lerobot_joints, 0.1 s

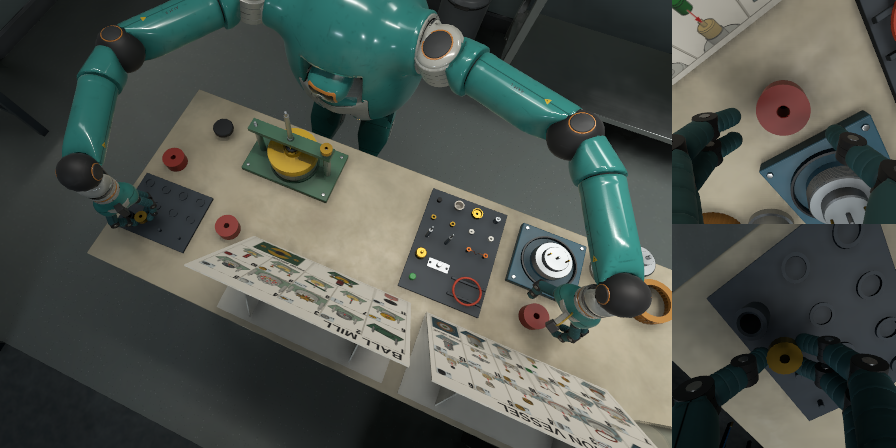R joints 105 60 -73 62 -86 91 55, 638 -299 46, 0 1 -100, -87 49 1, 19, tips 0 -20 145, 12 18 147, -12 16 146. L joints 92 94 -75 51 -75 88 -147, 480 660 66, 0 0 -100, -59 -81 0, 73, tips 0 45 145, 12 -45 146, -12 -45 146. Torso joints 403. Base. Camera 756 271 917, -31 -13 -94, -39 92 0
{"right_j1.pos": 105.2, "right_j2.pos": 59.9, "right_j3.pos": -73.1, "right_j4.pos": 61.8, "right_j5.pos": -85.9, "right_j6.pos": 90.6, "right_j7.pos": 54.6, "right_grip.pos": 15, "right_thumb_x.pos": 0.0, "right_thumb_y.pos": -19.8, "right_thumb_z.pos": 145.3, "right_index_x.pos": 11.5, "right_index_y.pos": 17.7, "right_index_z.pos": 147.0, "right_middle_x.pos": -11.5, "right_middle_y.pos": 15.7, "right_middle_z.pos": 146.3, "left_j1.pos": 91.9, "left_j2.pos": 94.2, "left_j3.pos": -75.1, "left_j4.pos": 51.2, "left_j5.pos": -75.1, "left_j6.pos": 88.1, "left_j7.pos": -146.9, "left_grip.pos": 58, "left_thumb_x.pos": 0.0, "left_thumb_y.pos": 45.4, "left_thumb_z.pos": 145.1, "left_index_x.pos": 11.5, "left_index_y.pos": -44.8, "left_index_z.pos": 146.3, "left_middle_x.pos": -11.5, "left_middle_y.pos": -44.7, "left_middle_z.pos": 146.3, "t1.pos": 403.1, "forward.pos": 0.0, "left.pos": 0.0, "turn_left.pos": 0.0}

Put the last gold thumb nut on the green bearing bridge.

{"right_j1.pos": 107.3, "right_j2.pos": 60.8, "right_j3.pos": -72.5, "right_j4.pos": 62.5, "right_j5.pos": -85.3, "right_j6.pos": 93.1, "right_j7.pos": 54.6, "right_grip.pos": 4, "right_thumb_x.pos": 0.0, "right_thumb_y.pos": 0.2, "right_thumb_z.pos": 136.3, "right_index_x.pos": 11.5, "right_index_y.pos": -0.3, "right_index_z.pos": 140.0, "right_middle_x.pos": -11.5, "right_middle_y.pos": 1.7, "right_middle_z.pos": 140.3, "left_j1.pos": 91.9, "left_j2.pos": 94.3, "left_j3.pos": -75.1, "left_j4.pos": 51.2, "left_j5.pos": -75.1, "left_j6.pos": 88.1, "left_j7.pos": -146.9, "left_grip.pos": 58, "left_thumb_x.pos": 0.0, "left_thumb_y.pos": 45.2, "left_thumb_z.pos": 145.2, "left_index_x.pos": 11.5, "left_index_y.pos": -45.1, "left_index_z.pos": 146.3, "left_middle_x.pos": -11.5, "left_middle_y.pos": -45.0, "left_middle_z.pos": 146.3, "t1.pos": 403.2, "forward.pos": 0.0, "left.pos": -0.1, "turn_left.pos": 0.0}
